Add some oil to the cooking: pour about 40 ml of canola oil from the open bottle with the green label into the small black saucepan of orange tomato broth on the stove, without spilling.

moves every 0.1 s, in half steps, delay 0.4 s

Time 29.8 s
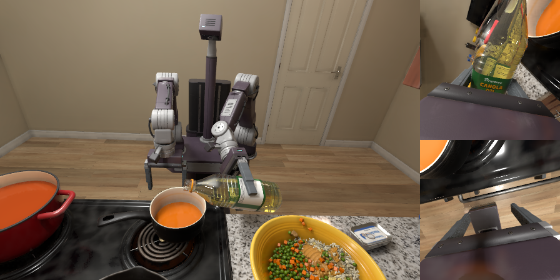C529 R467637403500600500400500498110e460557465 L530609360521532408475593527077e540556473

L501492504499500496500
hold
L500494502
hold
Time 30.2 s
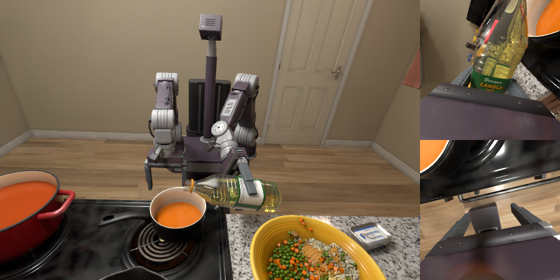C529 R467637403500600500400500498110e460557465 L530609360522532408476593527077e540556473

hold
hold
hold
hold
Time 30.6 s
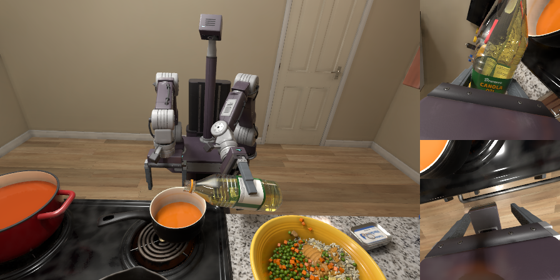C529 R467637403500600500400500498110e460557465 L530609360522532408477594527077e539556473

hold
L501494504
L501492504502500498500
hold
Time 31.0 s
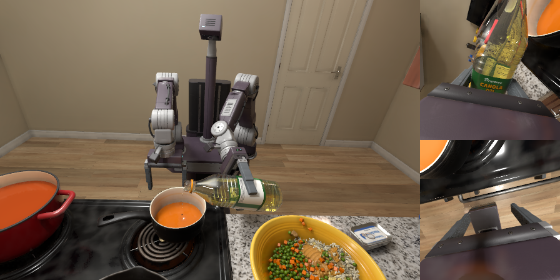C529 R467637403500600500400500498110e460557465 L530609359522532408477594527077e539556473

L499494504500500498500
hold
hold
L501494504
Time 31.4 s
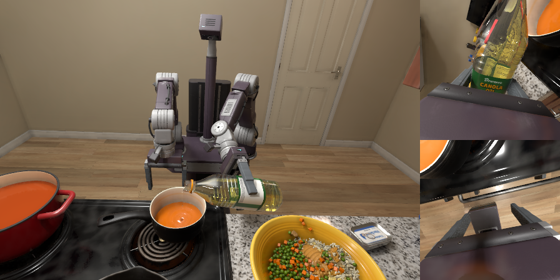C529 R467637403500600500400500498110e460557465 L530609359522532408478594527077e539556473

hold
hold
hold
hold
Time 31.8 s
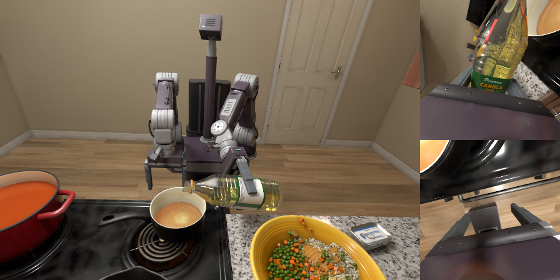C529 R467637403500600500400500498110e460557465 L530608360523532408478594527077e539556473

hold
hold
hold
hold
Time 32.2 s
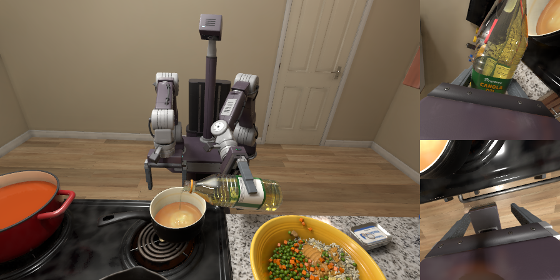C529 R467637403500600500400500498110e460557465 L530608360523532408478594527077e539556473

hold
hold
hold
hold
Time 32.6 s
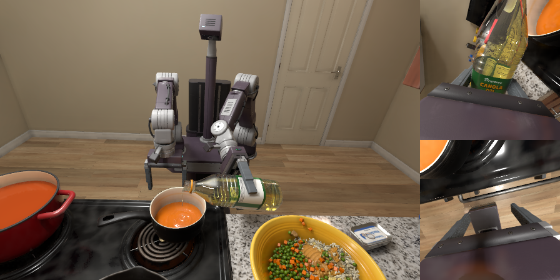C529 R467637403500600500400500498110e460557465 L530608360523532408478594527077e539556473

hold
hold
hold
hold
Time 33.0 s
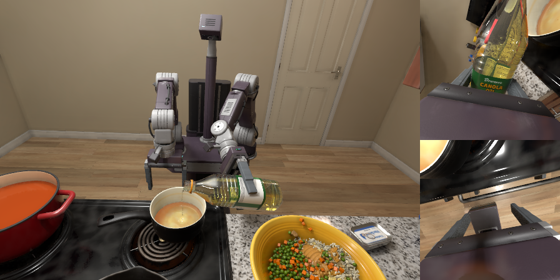C529 R467637403500600500400500498110e460557465 L530608360523532408478594527077e539556473

hold
hold
hold
hold
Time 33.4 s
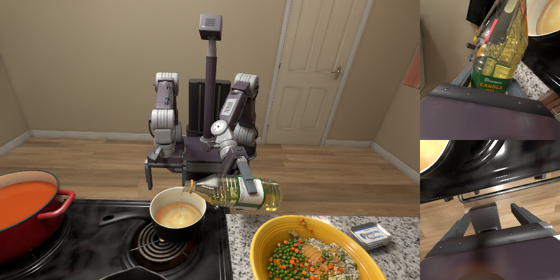C529 R467637403500600500400500498110e460557465 L530608360523532408478594527077e539556473

hold
hold
hold
hold
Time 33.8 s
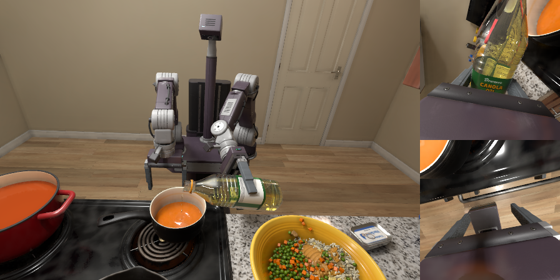C529 R467637403500600500400500498110e460557465 L530608360523532408478594527077e539556473

hold
hold
hold
hold
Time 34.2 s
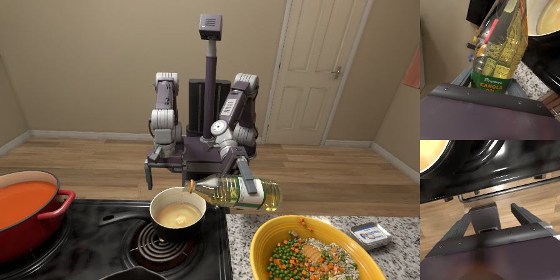C529 R467637403500600500400500498110e460557465 L530608360523532408478594527077e539556473

hold
hold
hold
hold
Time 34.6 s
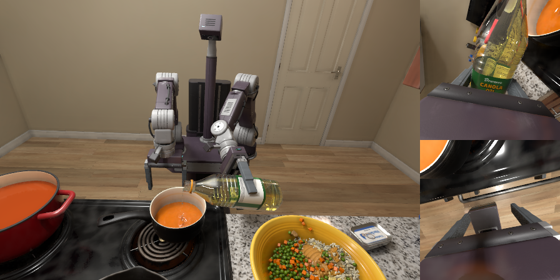C529 R467637403500600500400500498110e460557465 L530608360523532408478594527077e539556473

hold
hold
hold
L501498504499500504500
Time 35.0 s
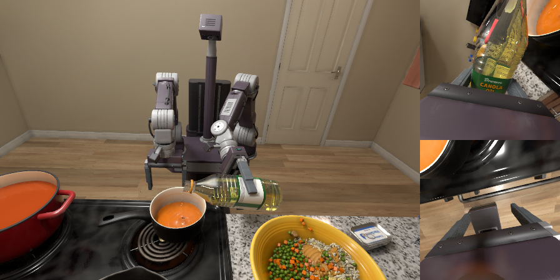C529 R467637403500600500400500498110e460557465 L530608360523532408478594527077e539556473

L498500502499500506500
L498502502499500508500
L499500504499500508500
L499500504499500506500
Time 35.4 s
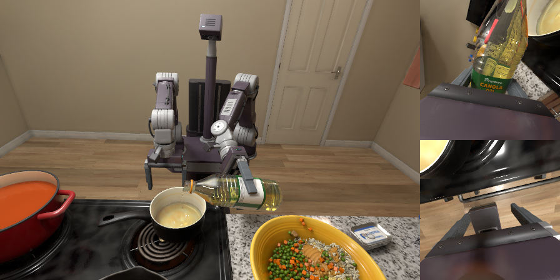C529 R467637403500600500400500498110e460557465 L530608360523532408478594527077e539556473

L499498504499500504500
hold
hold
hold
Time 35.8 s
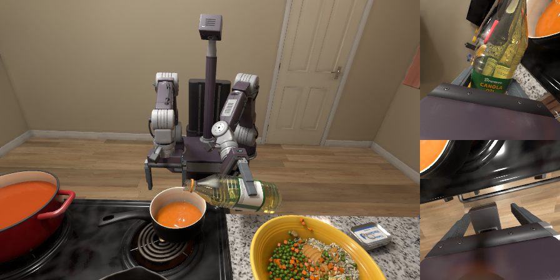C529 R467637403500600500400500498110e460557465 L530610359521533408474593527077e540556473

hold
hold
hold
hold
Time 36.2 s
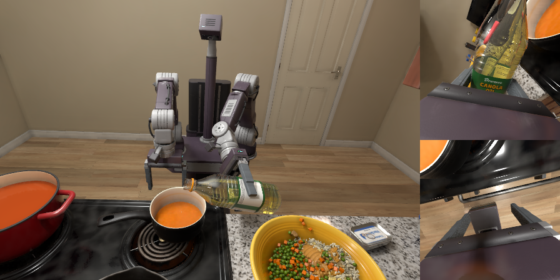C529 R467637403500600500400500498110e460557465 L529610359520533408471592526077e540556473

hold
hold
hold
hold
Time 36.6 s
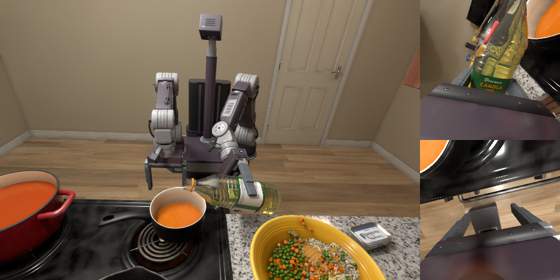C529 R467637403500600500400500498110e460557465 L529610359520533408471592526077e540556473

hold
hold
hold
hold
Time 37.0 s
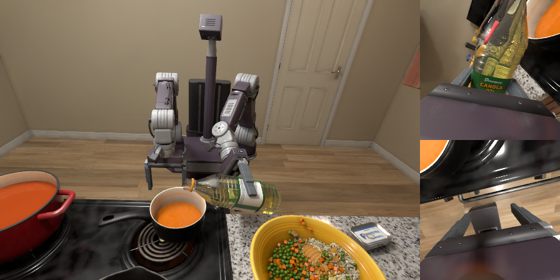C529 R467637403500600500400500498110e460557465 L529610359520533408471592526077e540556473

hold
hold
hold
hold
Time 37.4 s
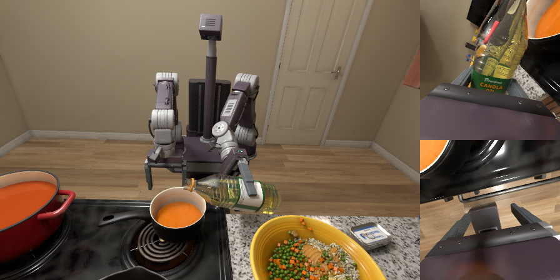C529 R467637403500600500400500498110e460557465 L529610359520533408471592526077e540556473

hold
hold
hold
hold
